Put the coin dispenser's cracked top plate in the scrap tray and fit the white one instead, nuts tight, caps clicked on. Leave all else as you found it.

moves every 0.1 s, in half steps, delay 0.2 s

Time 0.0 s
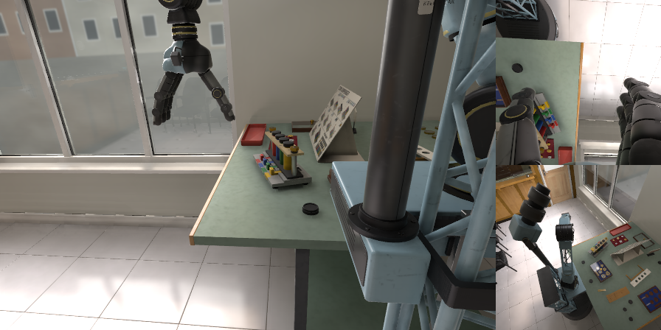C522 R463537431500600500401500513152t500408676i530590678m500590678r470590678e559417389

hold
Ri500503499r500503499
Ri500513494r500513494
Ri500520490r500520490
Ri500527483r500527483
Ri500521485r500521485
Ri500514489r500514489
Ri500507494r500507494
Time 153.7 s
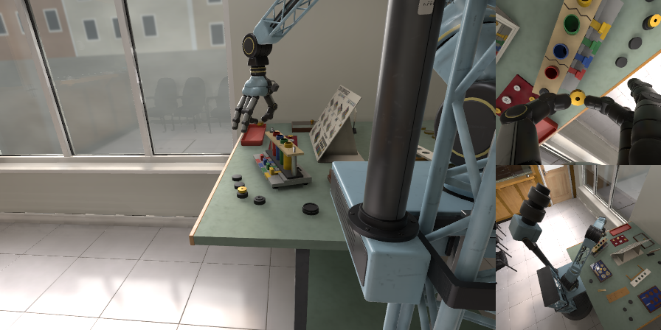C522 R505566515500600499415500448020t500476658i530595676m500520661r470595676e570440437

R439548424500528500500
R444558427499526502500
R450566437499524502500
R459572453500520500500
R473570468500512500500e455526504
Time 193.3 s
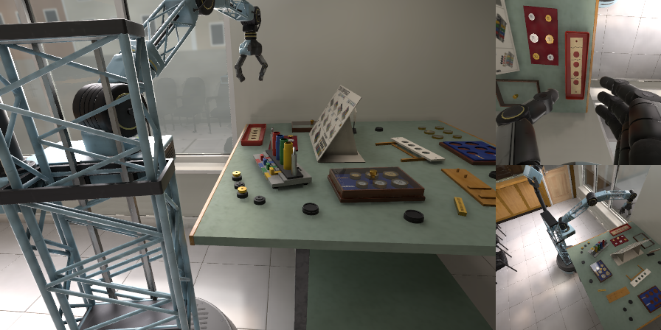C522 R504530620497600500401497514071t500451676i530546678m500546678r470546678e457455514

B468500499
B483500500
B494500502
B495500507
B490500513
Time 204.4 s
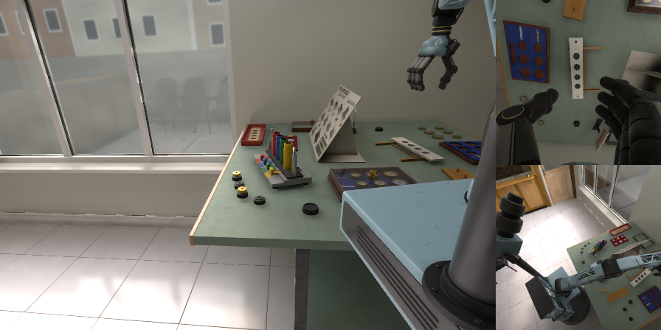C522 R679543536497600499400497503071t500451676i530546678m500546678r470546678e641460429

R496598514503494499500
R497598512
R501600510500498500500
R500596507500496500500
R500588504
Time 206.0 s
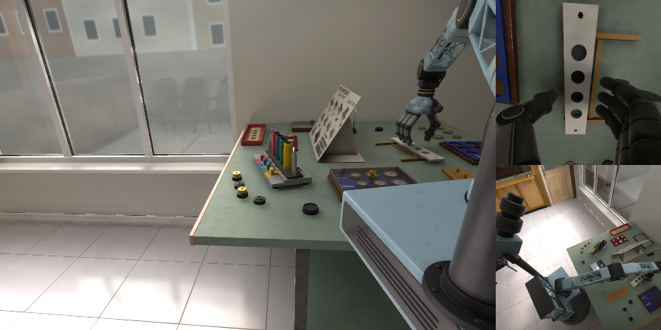C522 R679595540497600499400497497071t500451676i530546678m500546678r470546678e646481439

R503498499
hold
R500500500
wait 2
R498508499
R498520499
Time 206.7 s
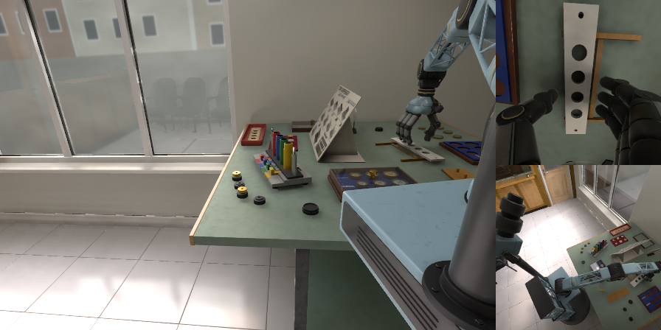C522 R679595540497600499400497497071t500451676i530546678m500546678r470546678e646481439

R498528499
R500530500
R500528500
R500524500
R500518500
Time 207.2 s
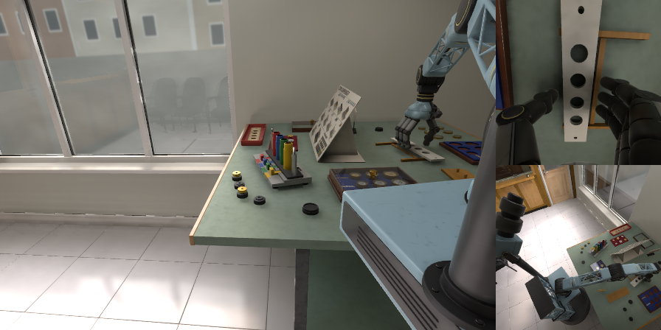C522 R679602540497600499400497497071t500451676i530546678m500546678r470546678e646484440

R500512500
R500506500
hold
hold
Rt500504500i500496500m500496500r500496500
Rt500505500i500495500m500495500r500495500
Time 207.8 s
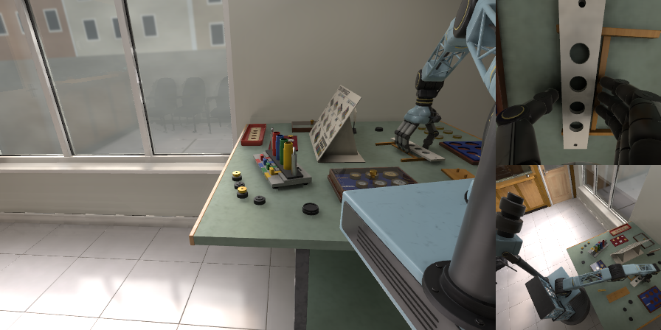C522 R679605540497600499400497497071t500451676i530546678m500546678r470546678e647486441

Rt500505500i500495500m500495500r500495500
Rt500505500i500495500m500495500r500495500
Rt500505500i500495500m500495500r500495500
Rt500505500i500495500m500495500r500495500
Rt500505500i500495500m500495500r500494500
Rt500499500i500495500m500499500r500494500
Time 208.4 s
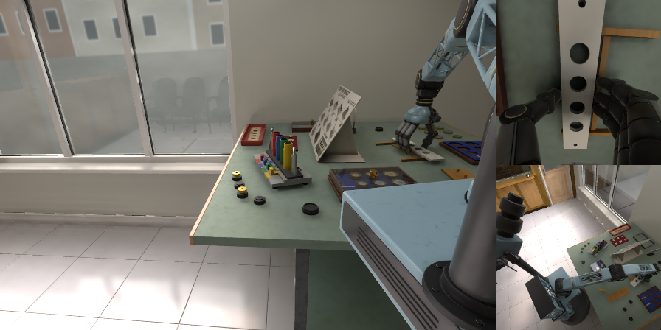C522 R679605540497600499400497497057t500458676i530539678m500539678r470540678e647486441

Rt500501500i500499500r500499500
Rt500510498i500496499m500495499r500496499
Rt500521496i500492498m500490498r500492498
Rt500526493i500488497m500487497r500487497
Ri500487497m500487497
Rt500525493i500486497m500485497r500486497
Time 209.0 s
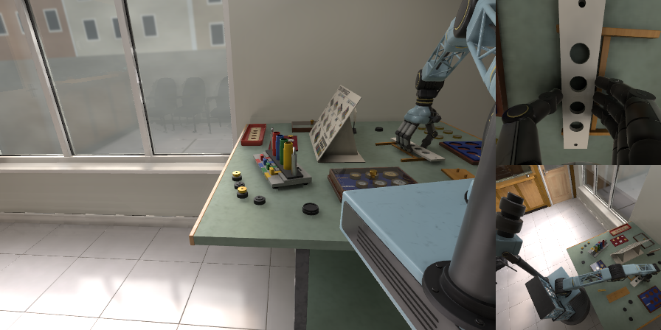C522 R679605540497600499400497497052t500461676i530536678m500536678r470537678e647486441

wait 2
R500486500
R500468500
R497444501
R494428498
R489412498
R485400498
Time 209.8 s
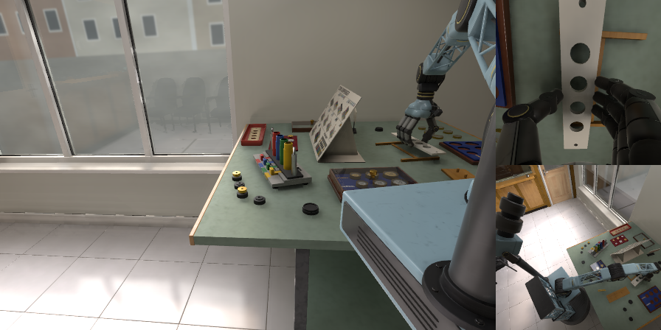C522 R678594540497600500400497497052t500461676i530536678m500536678r470537678e646480439

R475394494500498500500
R466396490
R457398489
R451402488
R441408484498498499500
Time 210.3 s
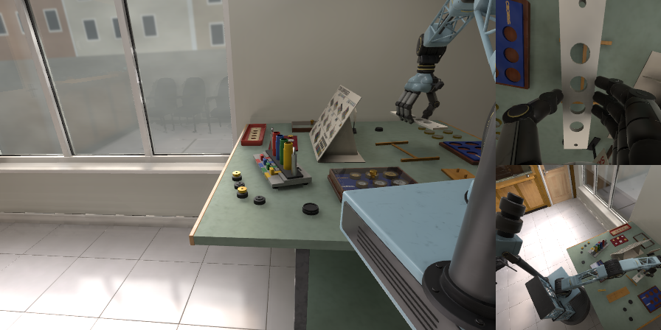C522 R671567538497600500400497496052t500461676i530536678m500536678r470537678e640464432

R432414483e455442474
R422424481499498502500e453446473
R415434481499496502500
R411442479
R408450477
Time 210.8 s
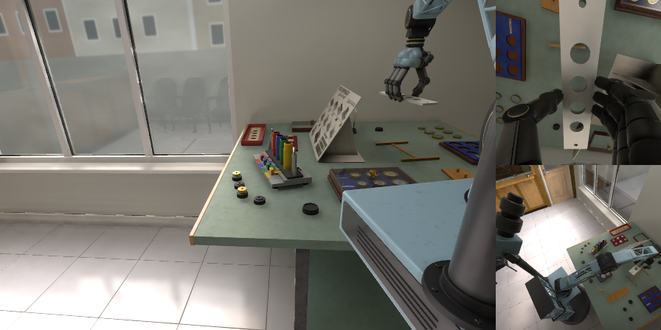C522 R652545533497600500400497494052t500461676i530536678m500536678r470537678e628448423

R402460476497496501500
R399468476
R396476477499496502500
R393480475
R394486473500498500500
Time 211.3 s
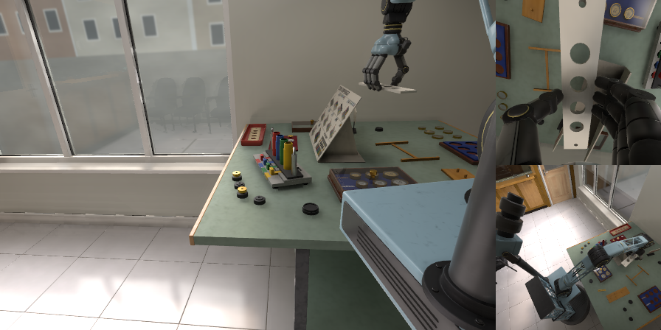C522 R625535527497600500400497491052t500461676i530536678m500536678r470537678e616436415

R396492474500496500500
R396500474
R397506475499498502500
R396508477499496502500
R395510479
